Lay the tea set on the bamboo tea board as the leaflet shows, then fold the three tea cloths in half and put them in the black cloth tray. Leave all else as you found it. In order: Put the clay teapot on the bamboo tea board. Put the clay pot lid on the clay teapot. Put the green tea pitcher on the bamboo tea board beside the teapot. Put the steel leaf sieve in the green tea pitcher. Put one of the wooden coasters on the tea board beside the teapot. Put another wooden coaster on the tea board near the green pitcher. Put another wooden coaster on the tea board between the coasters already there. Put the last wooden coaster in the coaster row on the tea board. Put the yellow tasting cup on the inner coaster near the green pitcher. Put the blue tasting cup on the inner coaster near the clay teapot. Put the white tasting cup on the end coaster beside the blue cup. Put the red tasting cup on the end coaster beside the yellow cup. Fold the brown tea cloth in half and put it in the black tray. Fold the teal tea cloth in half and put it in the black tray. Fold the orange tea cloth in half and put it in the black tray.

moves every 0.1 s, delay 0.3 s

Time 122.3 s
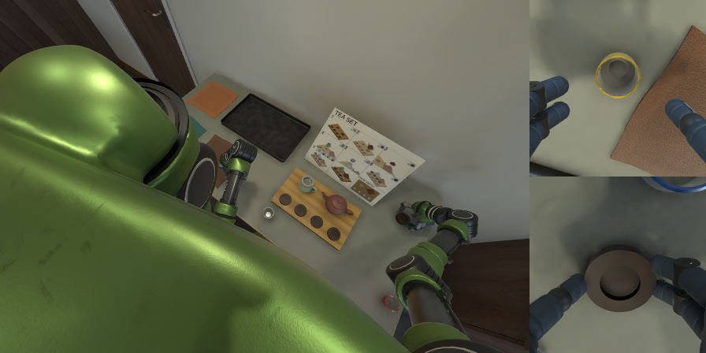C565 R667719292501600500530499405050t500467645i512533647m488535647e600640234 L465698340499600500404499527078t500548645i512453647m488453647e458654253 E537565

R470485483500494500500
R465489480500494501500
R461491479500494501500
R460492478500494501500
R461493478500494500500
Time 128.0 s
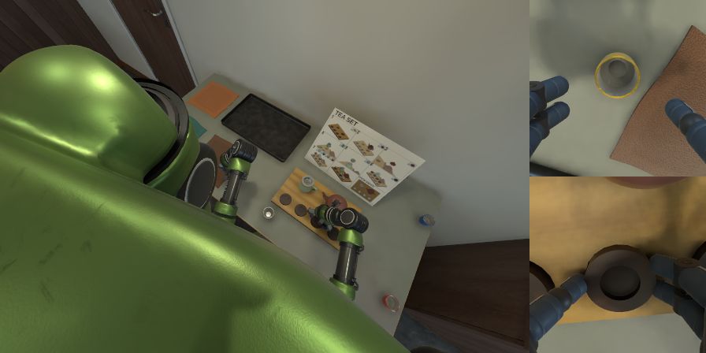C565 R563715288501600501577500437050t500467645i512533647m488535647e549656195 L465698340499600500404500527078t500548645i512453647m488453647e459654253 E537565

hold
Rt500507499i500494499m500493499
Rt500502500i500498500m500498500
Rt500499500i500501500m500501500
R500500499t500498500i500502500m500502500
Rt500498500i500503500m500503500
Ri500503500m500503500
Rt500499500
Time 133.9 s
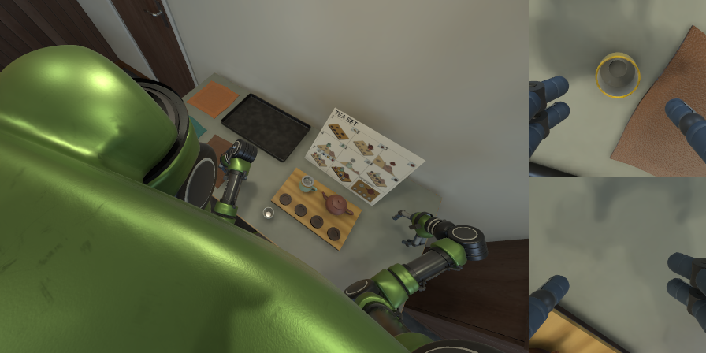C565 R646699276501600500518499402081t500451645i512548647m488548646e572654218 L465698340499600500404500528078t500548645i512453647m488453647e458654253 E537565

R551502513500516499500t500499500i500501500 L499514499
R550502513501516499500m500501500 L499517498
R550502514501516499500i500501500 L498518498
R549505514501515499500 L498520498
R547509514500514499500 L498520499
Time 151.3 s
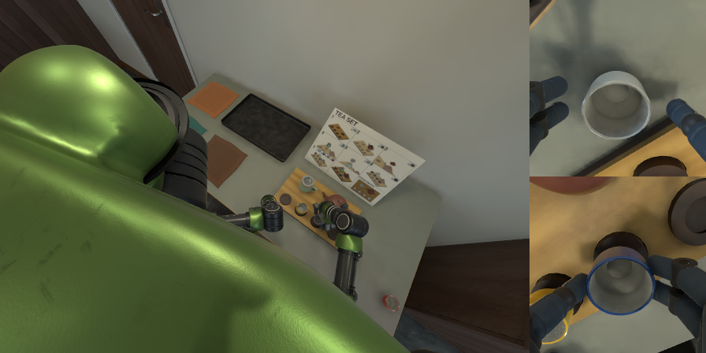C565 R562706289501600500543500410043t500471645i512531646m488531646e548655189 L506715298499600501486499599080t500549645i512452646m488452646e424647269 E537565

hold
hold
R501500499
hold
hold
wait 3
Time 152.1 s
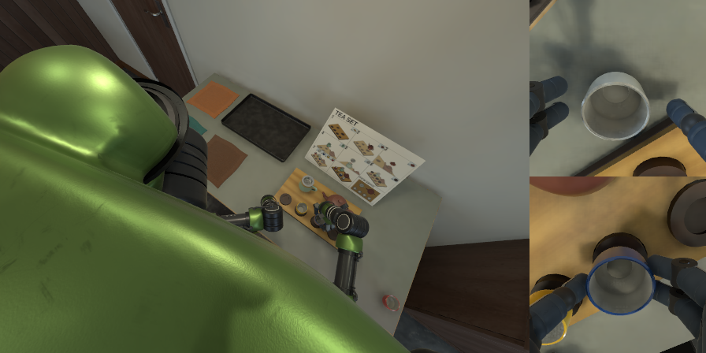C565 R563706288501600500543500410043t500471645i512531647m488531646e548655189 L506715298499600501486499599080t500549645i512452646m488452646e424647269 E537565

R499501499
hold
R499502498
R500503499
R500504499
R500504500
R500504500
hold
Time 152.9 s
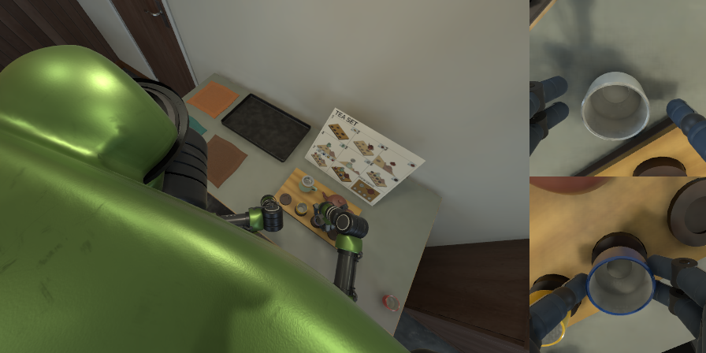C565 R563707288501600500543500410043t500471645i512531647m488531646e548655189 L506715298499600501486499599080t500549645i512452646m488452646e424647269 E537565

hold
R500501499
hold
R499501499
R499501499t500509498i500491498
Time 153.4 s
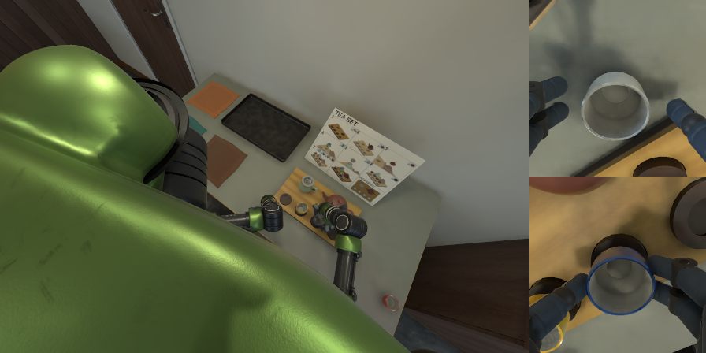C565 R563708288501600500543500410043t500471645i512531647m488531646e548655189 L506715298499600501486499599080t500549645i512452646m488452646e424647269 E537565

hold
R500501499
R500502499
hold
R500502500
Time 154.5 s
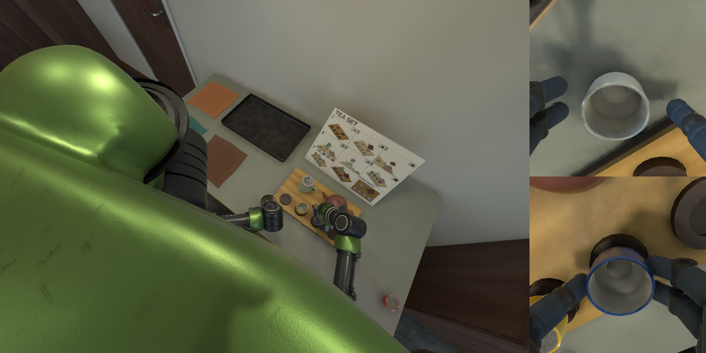C565 R563709288501600500543500410043t500470645i512531646m488530646e548655189 L506715298499600501486499599080t500549645i512452646m488452646e424647269 E537565

Rt500507499i500494499m500494499 Lt500495500i500504500m500505500
Rt500502500i500498500m500498500 Lt500494500i500505500
R500499499t500499500i500501500m500501500 Li500505500m500505500
Rt500498500i500502500m500502500 Lt500496500m500503500
Rt500497500i500503500m500503500 Lt500499500i500501500m500501500
Li500501500m500501500
hold
Rt500498500i500501500
Rt500495500i500503500m500504500 Lt500495500i500504500m500504500
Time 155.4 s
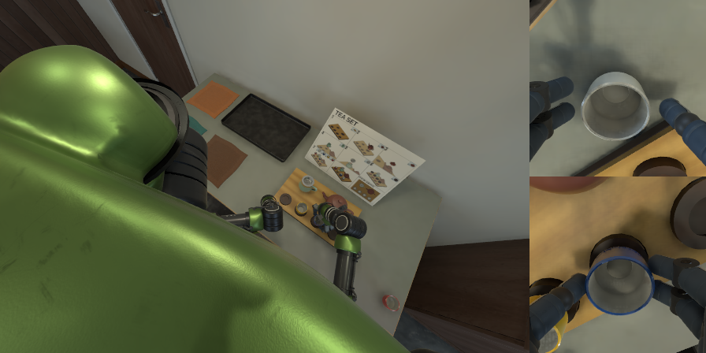C565 R563709288501600500543500410049t500467645i512533646m488533646e548655188 L506715298499600501486499599069t500543645i512457646m488457646e424647269 E537565

Rt500494500i500504500m500505500 Li500505500m500505500
Li500505500m500505500
R499499500 Lt500497500
Rt500496500i500504500m500504500 Lt500497500i500503500m500503500
Rt500496500i500505500m500505500 Lt500495500i500505500m500505500
R500499499t500496500m500504500 Li500505500
Lt500498500i500501500m500501500
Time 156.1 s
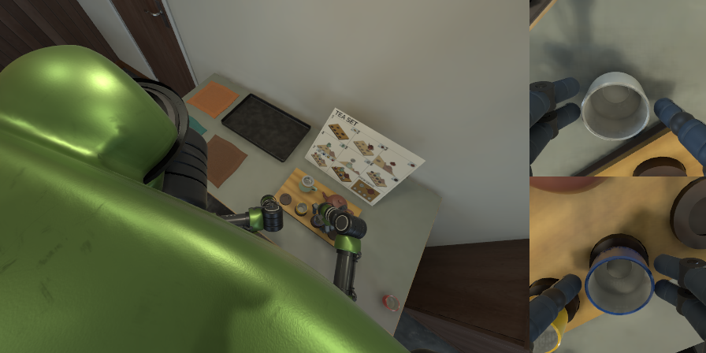C565 R562709288501600500543500410060t500461645i512537646m488538646e548655188 L506715298499600501486499599059t500538645i512462646m488462646e424647269 E537565

R500499499 Lt500494500i500504500m500504500
Lt500499500i500501500m500501500
R500499500 Lt500495499i500505499m500504499
R500497500 Lt500497500i500505500m500505500
R500494500 Li500502500m500502500
R500488499 Lt500494499i500504499m500505499
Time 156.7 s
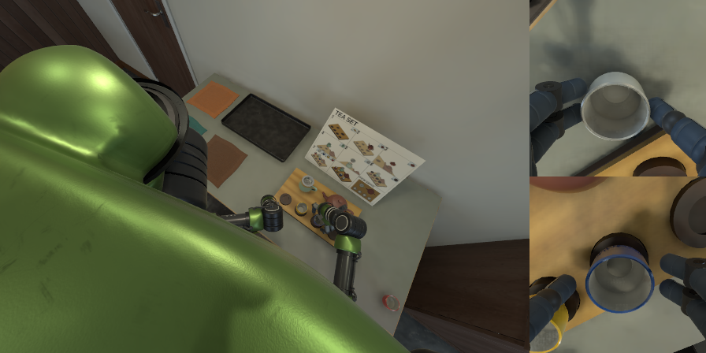C565 R562709288501600500543500410068t500457645i512542646m488542646e548655188 L506715298499600501486499599047t500532645i512467647m488467646e424647269 E537565

R500483498 Lt500490498i500506499m500507499
R500479499
R499477499 Lt500490498i500507499m500508499
R499482500
hold
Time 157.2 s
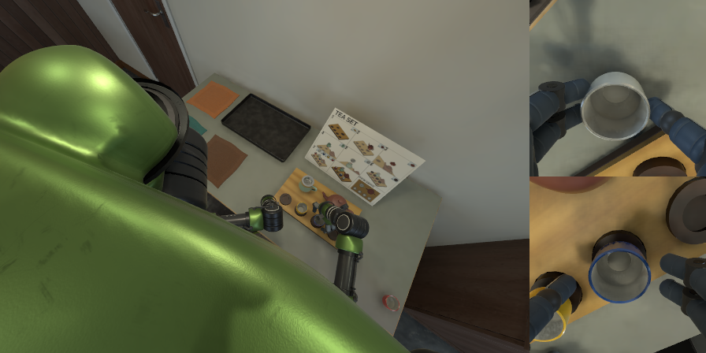C565 R562705288501600500543500410068t500457645i512542646m488542646e548655188 L506715298499600501486499599043t500530645i512470646m488469646e424647269 E537565

hold
hold
hold
hold
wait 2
L501500499
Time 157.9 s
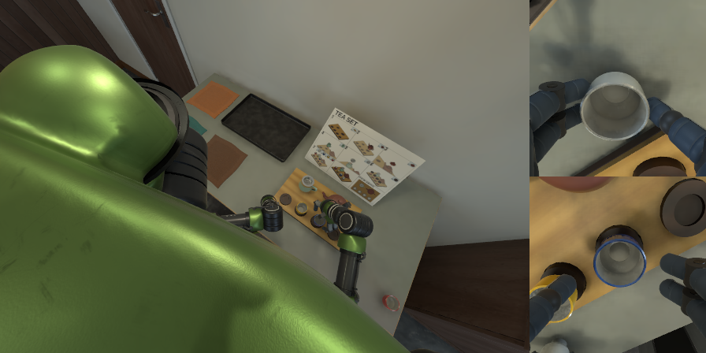C565 R562699288501600500543500410068t500457645i512542646m488542646e548655189 L506715298499600501486499599043t500529645i512470646m488469647e424647269 E537565

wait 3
R505499497 L500497500
R510499494t500499500i500501500m500501500 L500494500
R519498489 L501489500
R527498484m500502500 L502484499
R535497480500501500500t500499500i500501500m500501500 L504478497
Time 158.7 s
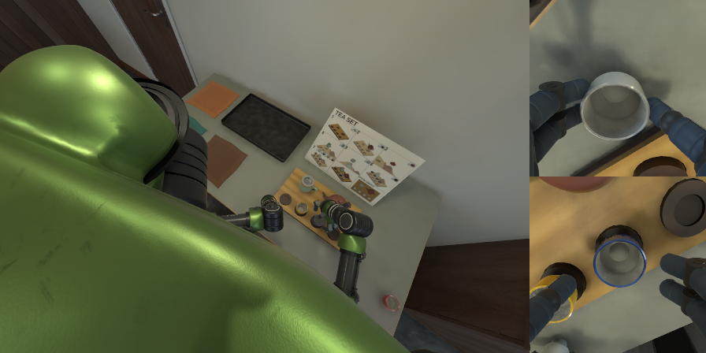C565 R562699288501600500543500410068t500457645i512542646m488542646e548655189 L506715298499600501486499599043t500529645i512470646m488469647e424647269 E537565

R540496477t500499500i500502500m500501500 L507475496
R542496477499502499500m500501500 L513476493499501500500
R542496477t500499500 L520480490
R542495477t500499500 L528484486
R542495476500502499500t500498500i500502500m500502500 L533489483500501500500
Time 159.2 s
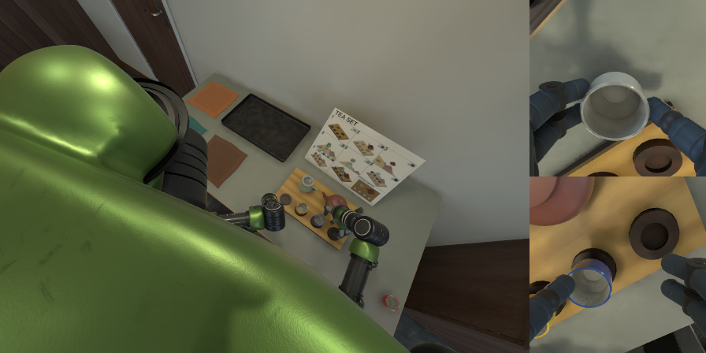C565 R574698282501600501543500410071t500456645i512543646m488543646e544654189 L507709297500600501486499599043t500529645i512470646m488469647e424647270 E537565

R542496475500503500500 L535491482500501500500
R541498474499504500500t500498500m500502500 L535492481
R540501472499505500500 L535492481500501500500
R538502471499507499500t500498500i500502500m500502500 L535493481
R536503469500508499500 L535494481500501500500
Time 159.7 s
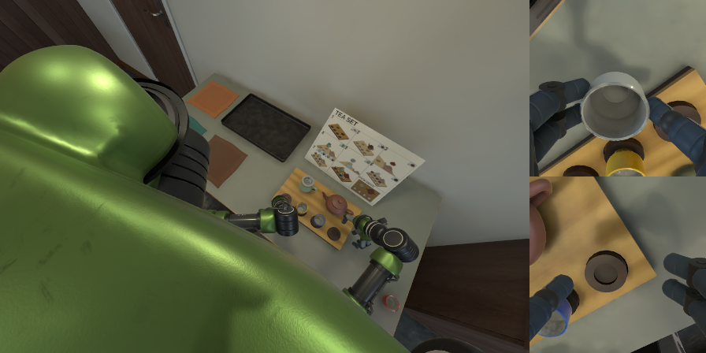C565 R591696272501600501540500408074t500454645i512545646m488545646e540655194 L518702292500600501487499599043t500529645i512470646m488469647e434652274 E537565

R536502468499508499500t500498500i500502500m500503500 L535495481499501500500
R536502468499508499500m500502500 L535495482499502500500
R536502468499508499500t500498500i500502500m500502500 L536495483
R533503467500509500500 L537496485
R529504466500509500500 L538497487500501500500
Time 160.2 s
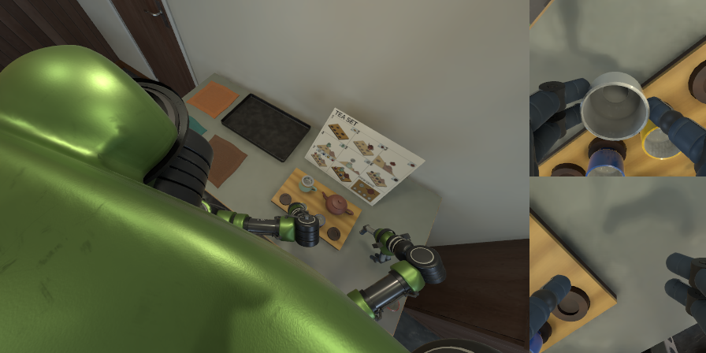C565 R608697260501600500531500405078t500452646i512547646m488547646e540656200 L533700284500600501489499599043t500529645i512470646m488469647e450656276 E537565

R521504462500511500500m500501500 L538498490
R514504458499512499500 L539498492500501499500
R509504455499513499500 L539498492500501499500
R508504453499513499500t500499500i500501500m500501500 L539498492
R507504453499513500500 L538499491500501500500
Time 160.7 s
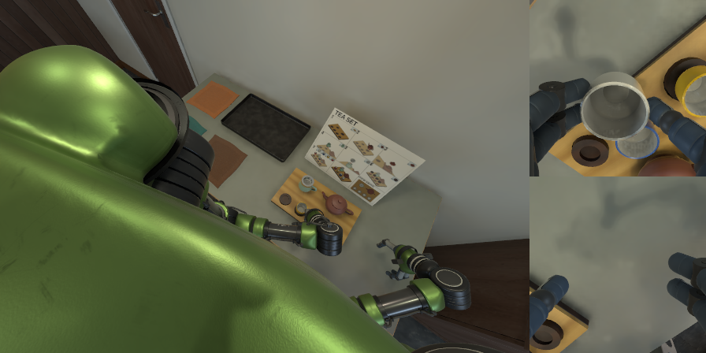C565 R621699246501600500519500402081t500450646i512549646m488548646e542656205 L548698278499600500490499600043t500529645i512470646m488469647e466657274 E537565

R506505453499514500500 L538500492500502500500
R505506454499514500500 L538501492
R504508455499513500500 L537502494
R503511458499512499500 L533506497
R502516463499510499500 L527511501
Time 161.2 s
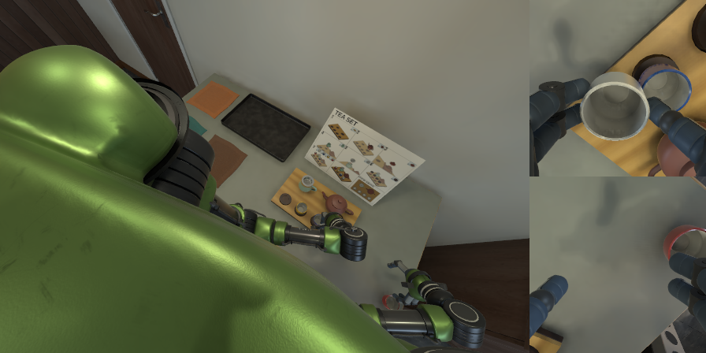C565 R625701227501600500500500400083t500450646i512549646m488549646e539656207 L565698275499600500492499600043t500529645i512470646m488469647e482655271 E537565

R500524473 L518515503
R499529483500504500500t500501500 L511515504
R498527492 L505513503
R498521496 L503509502
hold
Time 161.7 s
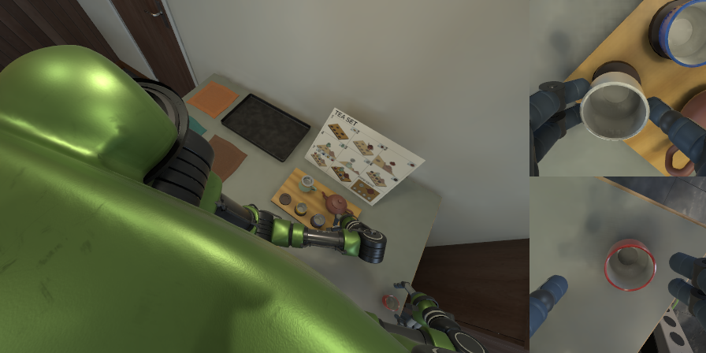C565 R627707211501600500484500401083t500449646i512549646m488549646e539656211 L578702274499600500493499600043t500529645i512470646m488469647e494652270 E537565

R499505499
R499501500
hold
hold
hold
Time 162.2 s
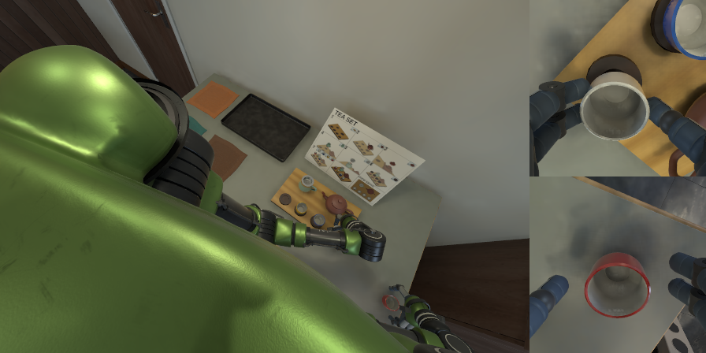C565 R627715208501600500482500402082t500450646i512549646m488549646e539656211 L580706275499600500493500600043t500529645i512470646m488469647e496651270 E537565

hold
L498499500
R498498500 L497499500
hold
L498499500
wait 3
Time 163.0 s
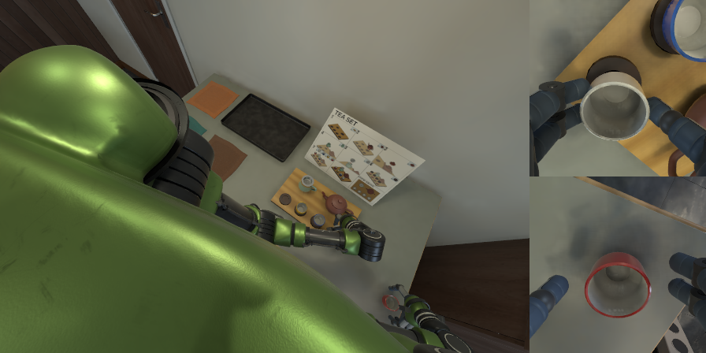C565 R627715209501600500482500402082t500450646i512549646m488549646e539656211 L580706275499600500493500600043t500529645i512470646m488469647e495651270 E537565

L498500498
hold
L498501498
L499502499
L499503499
L499503500
L498504500
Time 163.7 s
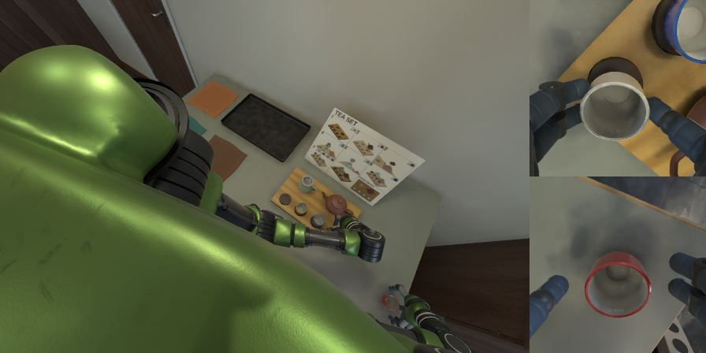C565 R627715209501600500482500402082t500450646i512549646m488549646e539656211 L579706275499600500493499600043t500529645i512470646m488469647e495651270 E537565

L498504500
hold
hold
L499501500
hold
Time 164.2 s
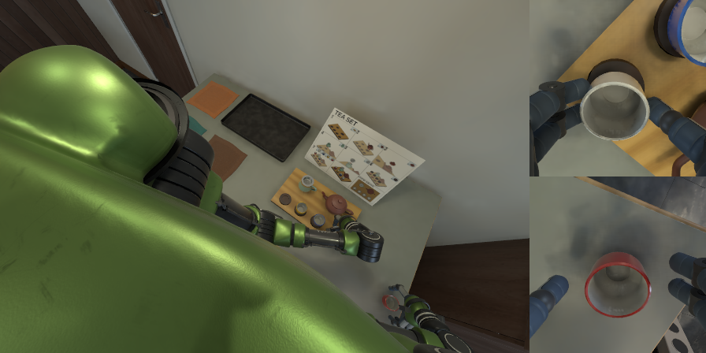C565 R626715209501600500482500402082t500450646i512549646m488549646e539656211 L579708275499600500493499600043t500529645i512470646m488469647e495651270 E537565

L499501500
hold
L498500499
L498501499
hold
L499501500
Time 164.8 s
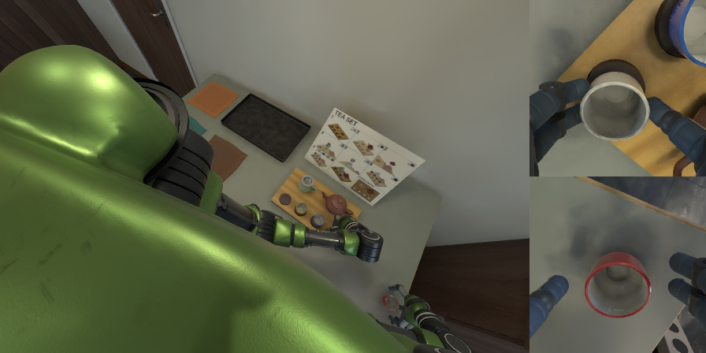C565 R626715209501600500482500402082t500450646i512549646m488549646e539656211 L579708275499600500493499600043t500529645i512470646m488469647e495651270 E537565

hold
L499501501
L499499500
hold
hold
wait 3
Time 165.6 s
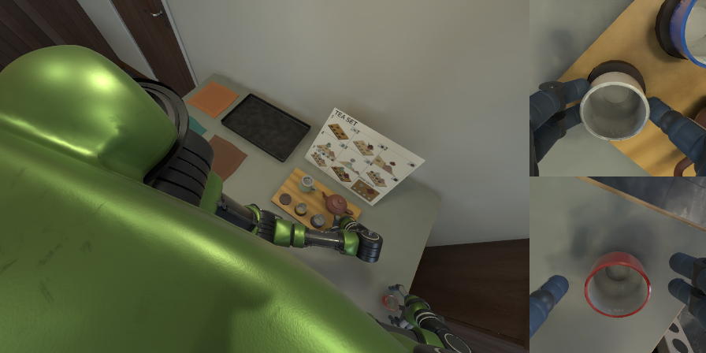C565 R627715209501600500482500402082t500450646i512549646m488549646e539656211 L579709275499600500493500600043t500529645i512470646m488469647e495651270 E537565

R496501501t500501500i500498500m500498500 Lt500495499i500504499m500505499
R495502502t500505500i500496500m500496500 Lt500499500i500501500m500501500
R495502502i500495500m500495500 Lt500501500i500499500m500499500
Rt500505500i500495500m500495500 Lt500502500i500497500m500497500
Rt500504500i500495500m500495500 Lt500503500i500496500m500496500
R498499500t500504500i500497500m500497500 Lt500507500i500493500m500493500
Rt500502500i500497500m500497500 Lt500507500i500495500m500495500
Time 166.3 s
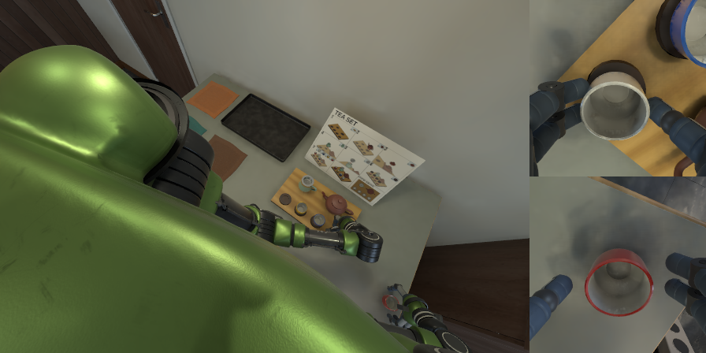C565 R626716209501600500482500402075t500454646i512546646m488546646e538656211 L579709275499600500493500600045t500531645i512469646m488468647e495651270 E537565

Rt500504500i500497500m500497500 Lt500506500i500496500m500497500
Rt500501500i500499500m500499500
Rt500504500i500496500m500496500 Lt500504500i500496500m500497500
Rt500501500i500499500m500499500 L498499500t500505500i500495500m500496500
Rt500505500i500496500m500496500 L499498500
Rt500503500
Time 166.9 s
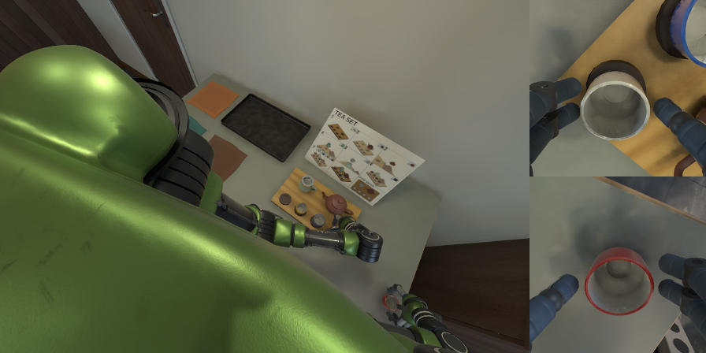C565 R625716209501600500482500402065t500459646i512541646m488541646e538656211 L579709275499600500493500600059t500539645i512462646m488462647e495651270 E537565

hold
Rt500507499i500494500m500494500
Rt500502500i500499500m500499500
Rt500505499i500496500m500496500 L498496500
Rt500504500i500495500m500495500 L498493500
